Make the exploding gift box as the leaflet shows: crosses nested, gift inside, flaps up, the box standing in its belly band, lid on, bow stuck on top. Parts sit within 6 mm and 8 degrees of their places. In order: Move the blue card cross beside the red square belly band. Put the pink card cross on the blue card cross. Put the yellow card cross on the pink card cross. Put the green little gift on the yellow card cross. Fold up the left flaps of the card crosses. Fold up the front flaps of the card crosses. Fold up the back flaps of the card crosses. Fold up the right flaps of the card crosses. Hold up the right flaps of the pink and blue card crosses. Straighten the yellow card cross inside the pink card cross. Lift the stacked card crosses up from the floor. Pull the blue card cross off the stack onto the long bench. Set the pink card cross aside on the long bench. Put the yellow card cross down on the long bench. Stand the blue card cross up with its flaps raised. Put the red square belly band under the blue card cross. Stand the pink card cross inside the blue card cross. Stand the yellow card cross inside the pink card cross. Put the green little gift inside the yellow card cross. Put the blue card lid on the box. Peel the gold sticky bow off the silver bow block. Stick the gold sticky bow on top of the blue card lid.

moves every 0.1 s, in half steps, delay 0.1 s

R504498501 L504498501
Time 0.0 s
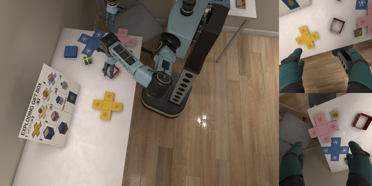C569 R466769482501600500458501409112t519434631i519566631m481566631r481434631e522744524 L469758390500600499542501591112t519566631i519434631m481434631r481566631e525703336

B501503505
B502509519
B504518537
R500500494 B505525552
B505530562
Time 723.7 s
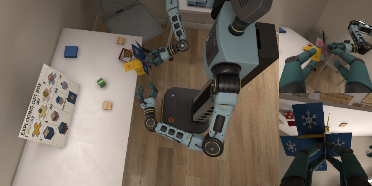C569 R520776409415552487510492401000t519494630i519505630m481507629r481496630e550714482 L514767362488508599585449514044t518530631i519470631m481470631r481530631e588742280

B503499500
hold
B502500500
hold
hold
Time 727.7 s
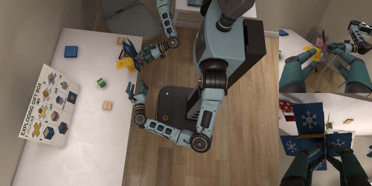C569 R506776414415552487510492401000t519494630i519505630m481507630r481496630e537714487 L500767367489508599585449514044t518530631i519470631m481470631r481530631e575742285

B505499500
B505499500
B504499500
B504499500
B504499500
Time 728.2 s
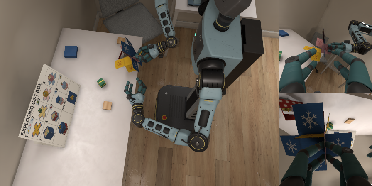C569 R504776415415552487510492401000t519494630i519505630m481507630r481496630e535714488 L498767368489508599585449514044t518530631i519470631m481470631r481530631e573742286

B504499500
B503499500
B503499500
B503500500
hold
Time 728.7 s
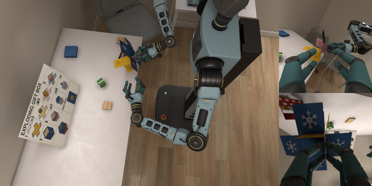C569 R502776416415552487510492401000t519494630i519505630m481507630r481496630e533714489 L496767368489508599585449514044t518530631i519470631m481470631r481530631e571742286

B502500500
hold
B501499500
hold
B501500500
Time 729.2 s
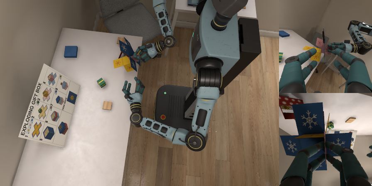C569 R502776416415552487510493401000t519494630i519505630m481507630r481496630e532714489 L495767368489508599585449514044t518530631i519470631m481470631r481530631e570742287

hold
B502500500
B503499500
hold
hold
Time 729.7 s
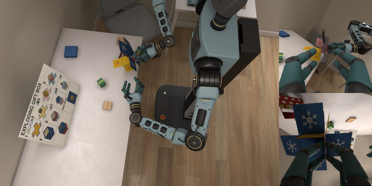C569 R501776416415552487510493401000t519494630i519505630m481507630r481496630e532714489 L495767369489508599585449514044t518530631i519470631m481470631r481530631e569742287

hold
B501500500
hold
B502500500
B502499500
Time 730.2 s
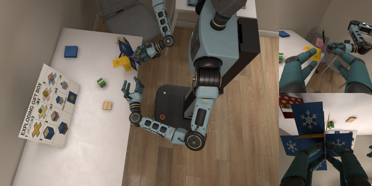C569 R501776416415551487510493401000t519494630i519505630m481507630r481496630e531714489 L494767369489508599585449514044t518530631i519470631m481470631r481530631e569742287

B503499500
B503499500
B503500499
B503499500
B504499500
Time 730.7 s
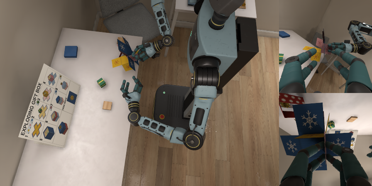C569 R499776417415552487510492401000t519494630i519505630m481507630r481496630e530714490 L493767370489508599585449514044t518530631i519470631m481470631r481530631e567742288

B504499500
B504499500
B504499500
B505499500
B505499500
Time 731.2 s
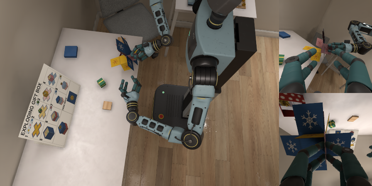C569 R497776418415552487510492401000t519494630i519505630m481507630r481496630e528714491 L491767370489508599585449514044t518530631i519470631m481470631r481530631e565742288

B505499500
B505499500
B506499500
B506499500
B505499500
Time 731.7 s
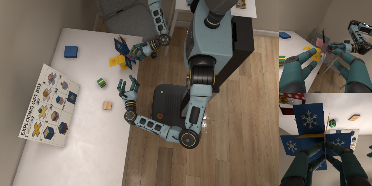C569 R494776419415551487510492401000t519494630i519505630m481507630r481496630e525714492 L488767371489508599585449514044t518530631i519470631m481470631r481530631e563742289

B505499500
B506499500
B506498500
B505498500
B505499500
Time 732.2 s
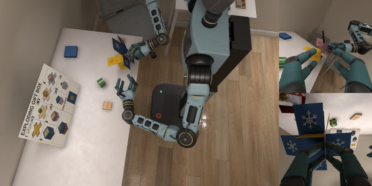C569 R491776420415552487510493401000t519494630i519505630m481507630r481496630e522714493 L485767372489508599585449514044t518530631i519470631m481470631r481530631e560742290

B505499500
B506499500
B505499500
B505499499
B505499500
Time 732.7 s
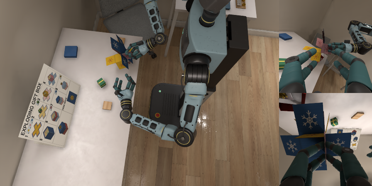C569 R489776421415552487510492401000t519494630i519505630m481507630r481496630e520714494 L483767373489508599585449514044t518530631i519470631m481470631r481530631e557742291

B505499500
B504499500
B504499500
B504499500
B504499500
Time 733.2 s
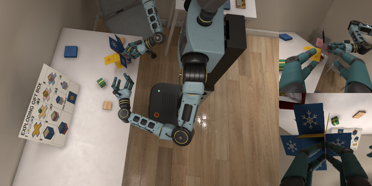C569 R487776422415551487510492401000t519494630i519505630m481507630r481496630e518714495 L480767374489508599585449514044t518530631i519470631m481470631r481530631e555742292

B503499500
B503499500
B503500500
hold
B502500500
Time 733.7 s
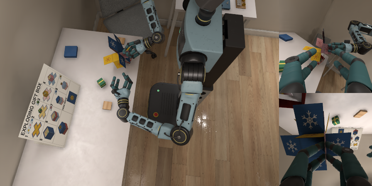C569 R485776422415551487510492401000t519494630i519505630m481507630r481496630e516714495 L479767375489508599585449514044t518530631i519470631m481470631r481530631e553742293

hold
hold
B501499500
hold
hold
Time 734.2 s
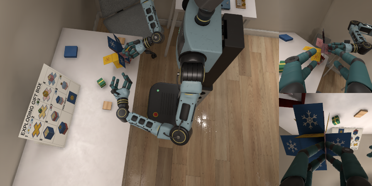C569 R484776422415551487510493401000t519494630i519505630m481507630r481496630e515714495 L478767375489508599585449514044t518530631i519470631m481470631r481530631e552742293

B502500500
B504499500
B504499500
hold
hold
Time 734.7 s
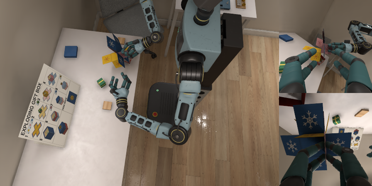C569 R483776423415552487510492401000t519494630i519505630m481507630r481496630e514714496 L477767375489508599585449514044t518530631i519470631m481470631r481530631e551742294

B501500500
B502500500
B503500500
B503499500
B504499500
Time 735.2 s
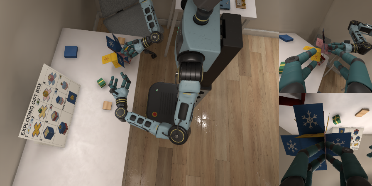C569 R482776423415551487510493401000t519494630i519505630m481507630r481496630e513714496 L476767375489508599585449514044t518530631i519470631m481470631r481530631e550742294

B504499500
B504499500
B505499500
B505499500
B505499500
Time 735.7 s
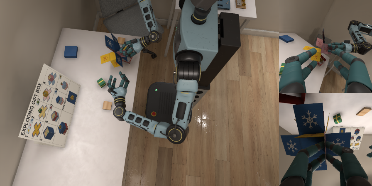C569 R480776424415551487510492401000t519494630i519505630m481507630r481496630e511714497 L474767376489508599585449514044t518530631i519470631m481470631r481530631e548742295

B505499500
B506499500
B506499500
B505499500
B505499500
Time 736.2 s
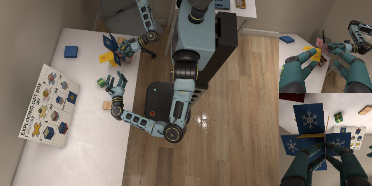C569 R477776425415552487510492401000t519494630i519505630m481507630r481496630e508714498 L471767377489508599585449514044t518530631i519470631m481470631r481530631e546742295

B504499500
B504499499
B504499499
B504499500
hold
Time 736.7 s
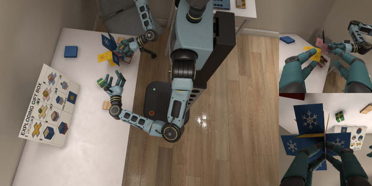C569 R475776426415551487510492401000t519494630i519505630m481507630r481496630e506714499 L469767378489508599585449514044t518530631i519470631m481470631r481530631e543742296

B502499500
hold
hold
hold
hold
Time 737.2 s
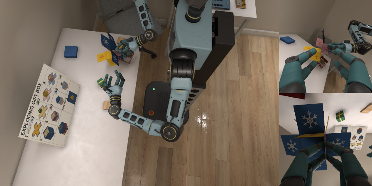C569 R474776426415552487510492401000t519494630i519505630m481507630r481496630e505714499 L468767379489508599585449514044t518530631i519470631m481470631r481530631e542742297

hold
hold
E492492
E473473
E451451
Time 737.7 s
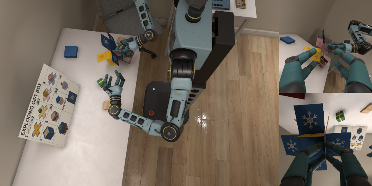C569 R474776426415552487510492401000t519494630i519505630m481507630r481496630e505714499 L468767379489508599585449514044t518530631i519470631m481470631r481530631e542742297

E441441
E453453
hold
hold
hold
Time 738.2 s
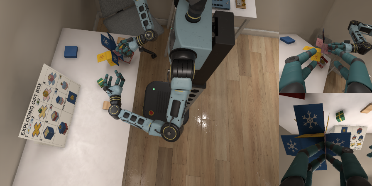C569 R474776426415552487510492401000t519494630i519505630m481507630r481496630e505714499 L468767379489508599585449514044t518530631i519470631m481470631r481530631e542742297

hold
hold
hold
hold
hold
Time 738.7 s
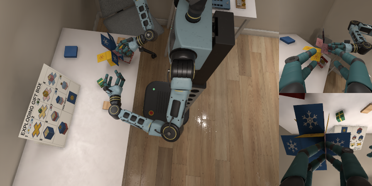C569 R474776426415552487510492401000t519494630i519505630m481507630r481496630e505714499 L468767379489508599585449514044t518530631i519470631m481470631r481530631e542742297

hold
hold
hold
hold
hold
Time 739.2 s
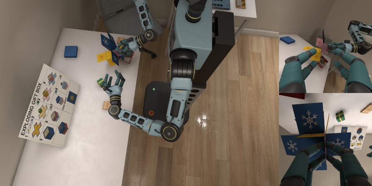C569 R474776426415552487510492401000t519494630i519505630m481507630r481496630e505714499 L468767379489508599585449514044t518530631i519470631m481470631r481530631e542742297

hold
hold
hold
hold
hold
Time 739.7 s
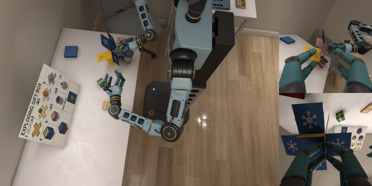C569 R474776426415552487510492401000t519494630i519505630m481507630r481496630e505714499 L468767379489508599585449514044t518530631i519470631m481470631r481530631e542742297

hold
hold
hold
hold
hold
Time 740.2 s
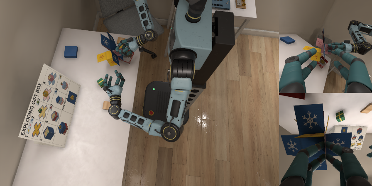C569 R474776426415552487510492401000t519494630i519505630m481507630r481496630e505714499 L468767379489508599585449514044t518530631i519470631m481470631r481530631e542742297

hold
Rt499519488i501471480m501473482r501528480
hold
hold
hold
